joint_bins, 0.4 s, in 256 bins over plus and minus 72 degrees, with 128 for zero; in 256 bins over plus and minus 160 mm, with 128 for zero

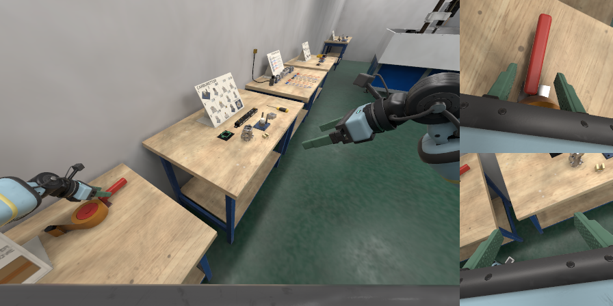R joints 66 57 -28 118 -96 81 4, 477 -247 1186, 49 50 -71, 71 -70 0, 110. L joints 70 65 -88 55 -58 39 -52, 522 581 841, 48 -20 -86, -39 -92 0, 58. Torso joints 504. Base. Head 0 41. Camera 116 0 1436, 75 0 -66, 0 -100 0

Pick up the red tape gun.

128 128 128 128 128 128 128 255 121 120 132 115 134 127 118 136 128 128 128 128 128 128
